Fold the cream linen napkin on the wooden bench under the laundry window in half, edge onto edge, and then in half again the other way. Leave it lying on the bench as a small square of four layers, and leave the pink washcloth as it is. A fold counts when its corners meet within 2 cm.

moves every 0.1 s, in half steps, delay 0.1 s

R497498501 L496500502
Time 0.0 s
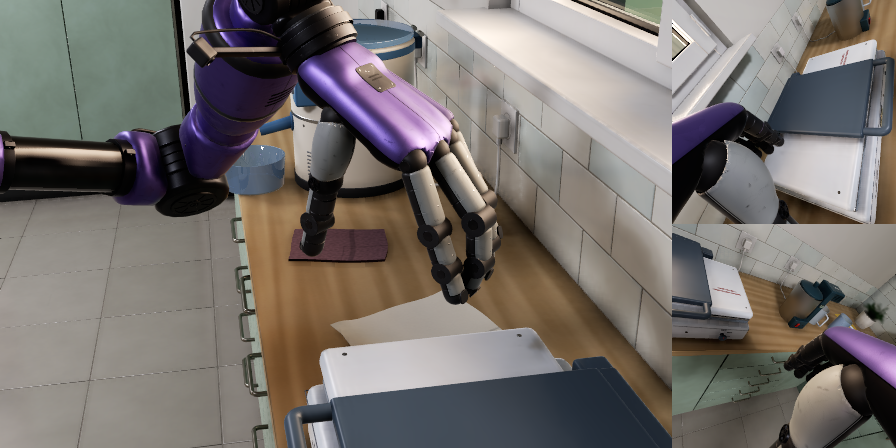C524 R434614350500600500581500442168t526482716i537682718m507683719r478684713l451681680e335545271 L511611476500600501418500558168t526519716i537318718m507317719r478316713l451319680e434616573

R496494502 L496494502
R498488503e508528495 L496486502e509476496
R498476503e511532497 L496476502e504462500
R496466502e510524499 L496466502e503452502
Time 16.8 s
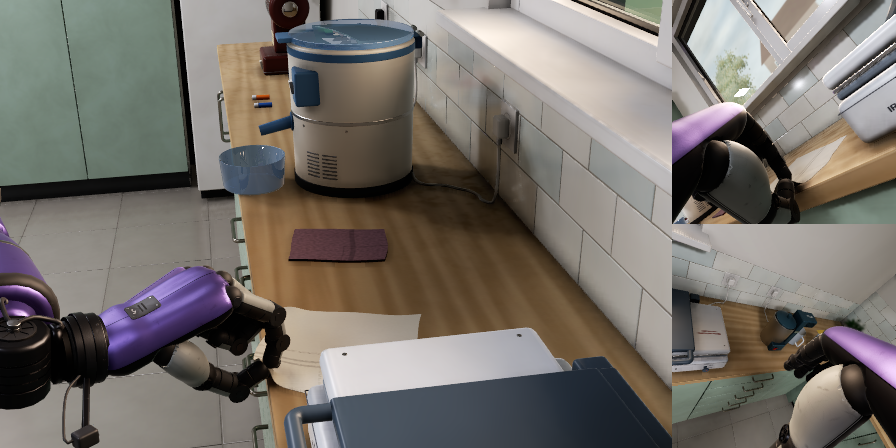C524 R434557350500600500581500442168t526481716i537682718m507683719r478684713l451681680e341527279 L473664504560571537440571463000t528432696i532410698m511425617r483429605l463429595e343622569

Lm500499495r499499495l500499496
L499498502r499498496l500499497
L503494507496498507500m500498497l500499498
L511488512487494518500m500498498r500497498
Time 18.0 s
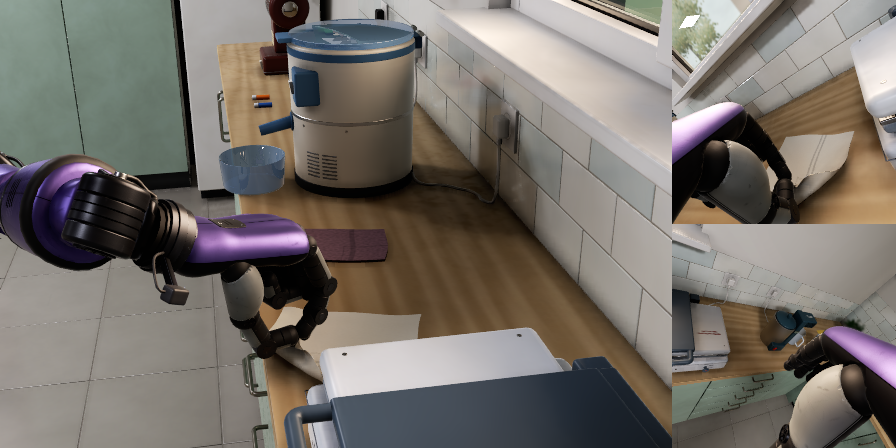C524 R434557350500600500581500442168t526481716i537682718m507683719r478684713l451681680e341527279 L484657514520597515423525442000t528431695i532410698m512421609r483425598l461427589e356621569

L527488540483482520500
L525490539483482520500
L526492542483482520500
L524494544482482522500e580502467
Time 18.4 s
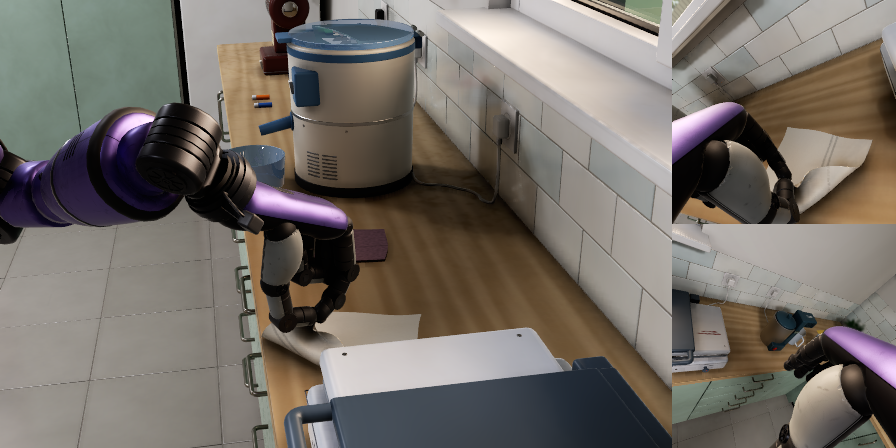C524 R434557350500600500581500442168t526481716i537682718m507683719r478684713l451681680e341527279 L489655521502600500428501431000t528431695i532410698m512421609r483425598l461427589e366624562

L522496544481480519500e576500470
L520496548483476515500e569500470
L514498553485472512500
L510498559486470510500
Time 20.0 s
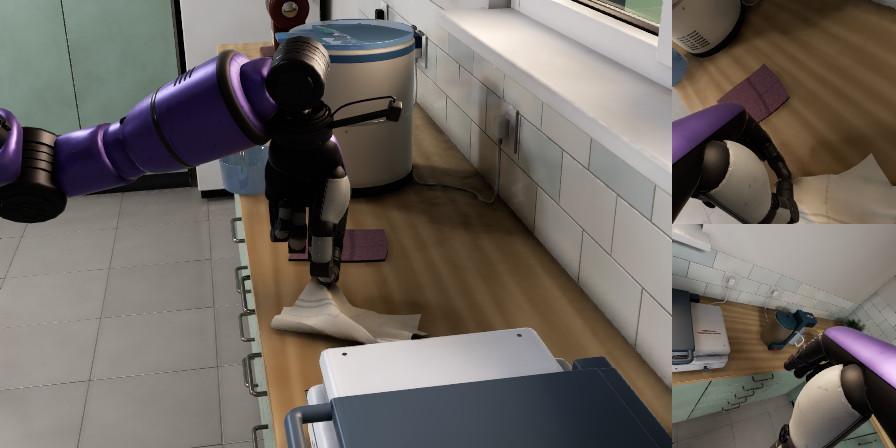C524 R434557350500600500581500442168t526481716i537682718m507683719r478684713l451681680e341527279 L488661555501590457499457410000t527431695i532410698m512421609r483425598l461427589e368617571

hold
L499500497498502506500
hold
hold
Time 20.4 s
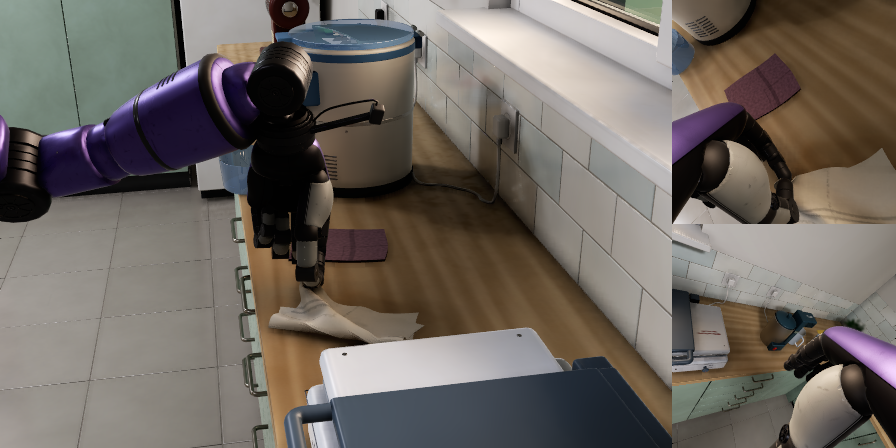C524 R434557350500600500581500442168t526481716i537682718m507683719r478684713l451681680e341527279 L486661554501590456501456410000t527431695i532410698m512421609r483425598l461427589e368617571

hold
hold
hold
L498500499
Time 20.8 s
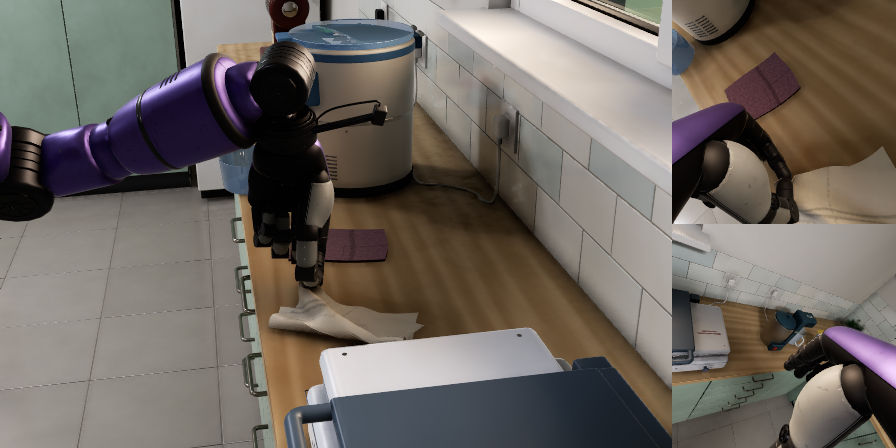C524 R434557350500600500581500442168t526481716i537682718m507683719r478684713l451681680e341527279 L486661554500590456500456410000t527431695i532410698m512421609r483425598l461427589e368617571

hold
hold
hold
hold
L484500495500498500500e511492505
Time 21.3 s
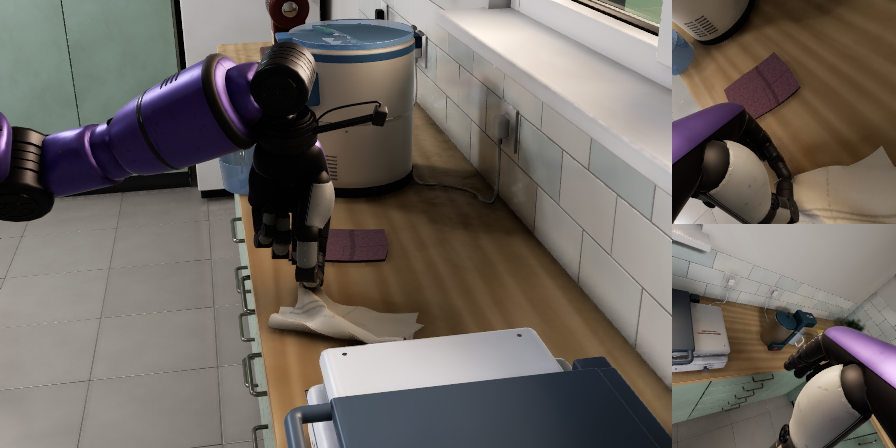C524 R434557350500600500581500442168t526481716i537682718m507683719r478684713l451681680e341527279 L486661554500590456500456410000t527431695i532410698m512421609r483425598l461427589e368617571

L470500488500494500500e498488515
L461500487500492500500e492488516
L463502488497494501500e494490513
L476502492e508492505
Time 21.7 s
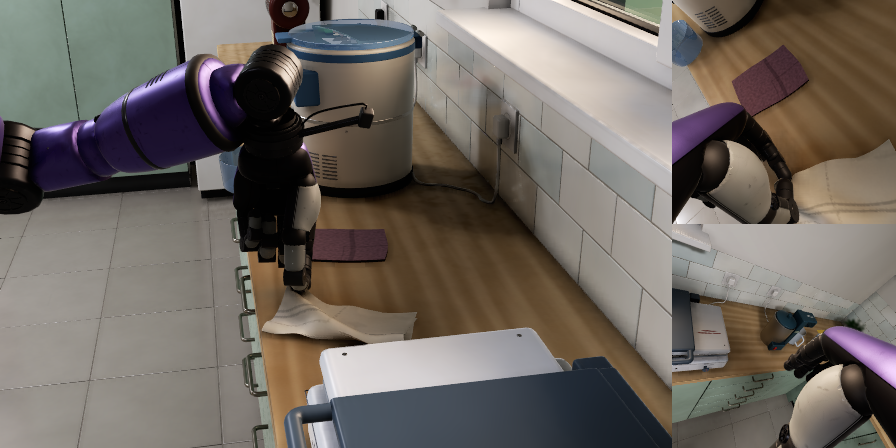C524 R434557350500600500581500442168t526481716i537682718m507683719r478684713l451681680e341527279 L479661551503590457504457410000t527431695i532410698m512421609r483425598l461427589e362615575

hold
L497500501498500503500
hold
hold
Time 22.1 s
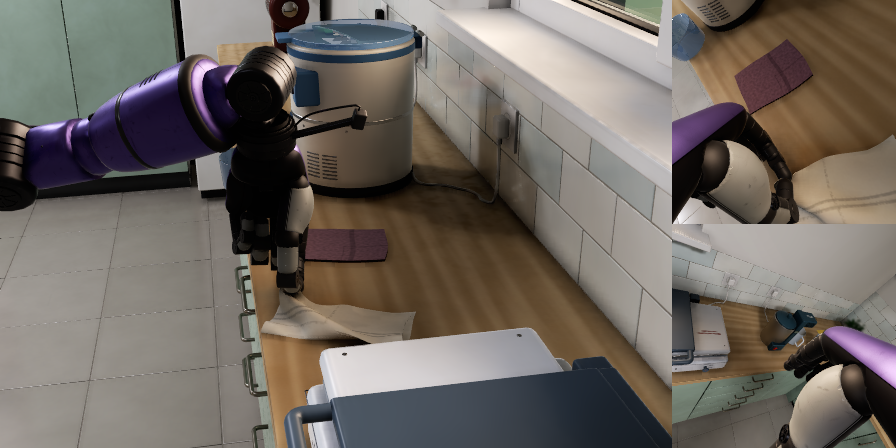C524 R434557350500600500581500442168t526481716i537682718m507683719r478684713l451681680e341527279 L478662551502590456505456410000t527431695i532410698m512421609r483425598l461427589e361615576

L506486487e539484510
L513476475e552468523
L516470470e559462526
L513474468e559464523
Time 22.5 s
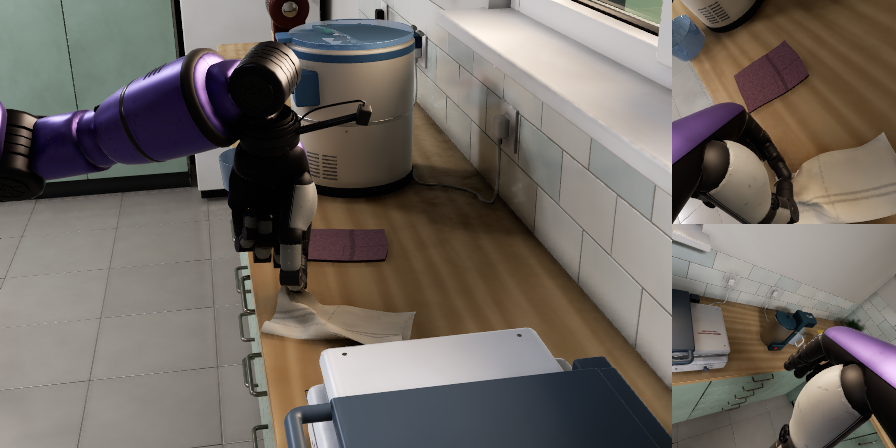C524 R434557350500600500581500442168t526481716i537682718m507683719r478684713l451681680e341527279 L480658547503590457505456410000t527431695i532410698m512421609r483425598l461427589e366610580

L511476467502502501500e560462521
L509478463504504500500e563456521
L507478459507506500500e567452521
L504480460506508502500e567452518
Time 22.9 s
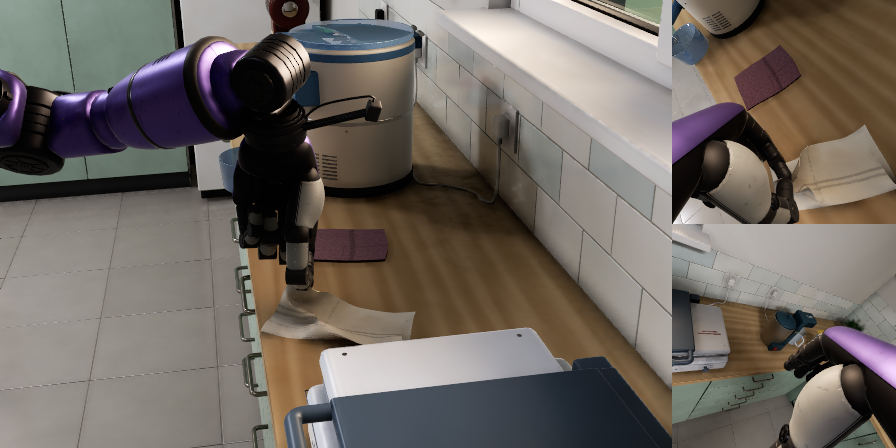C524 R434557350500600500581500442168t526481716i537682718m507683719r478684713l451681680e341527279 L483653538502593462503462407000t527431695i532410698m512421609r483425598l461427589e374601586

L501488477e551468509
L499494494498502499500
hold
hold
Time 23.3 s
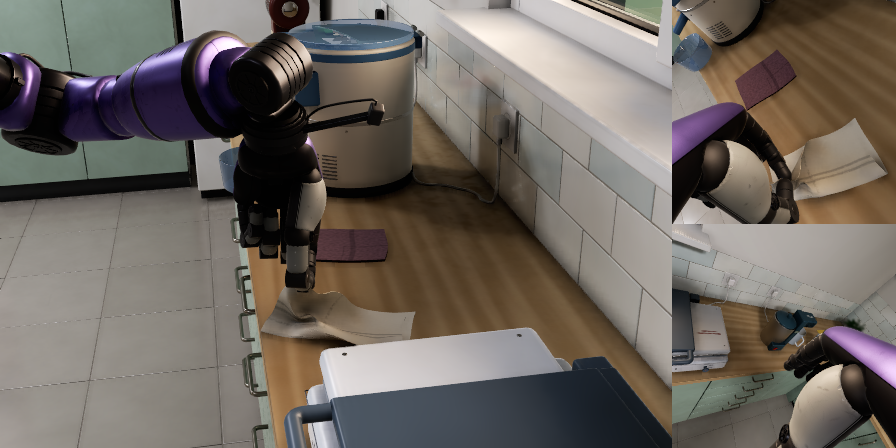C524 R434557350500600500581500442168t526481716i537682718m507683719r478684713l451681680e341527279 L483652536501593463502463407000t527431695i532410698m512421609r483425598l461427589e377597588

hold
L497506517497498501500e519482507
L494514532494496501500e508466524
L490518539493496500500e502460530
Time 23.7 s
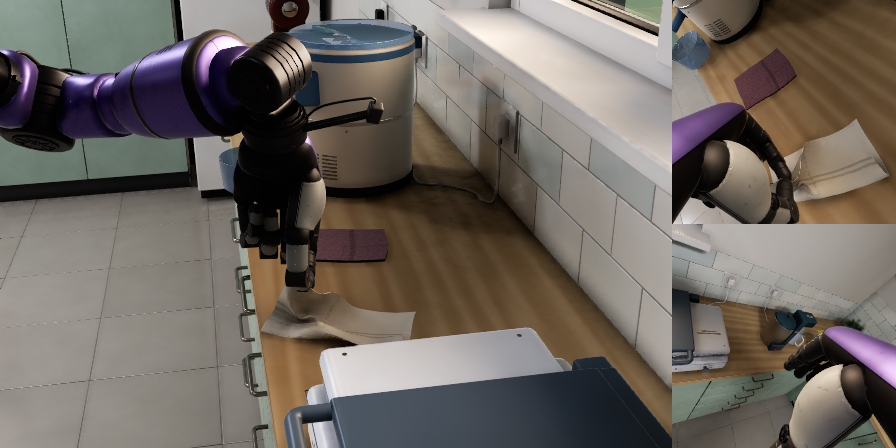C524 R434557350500600500581500442168t526481716i537682718m507683719r478684713l451681680e341527279 L483654539501592461503461408000t527431695i532410698m512421609r483425598l461427589e375594591

L487518536494496498500e500460531
L485518531496496500500e504460528
L485518528497496501500e507458526
L483522527498496499500e510454525
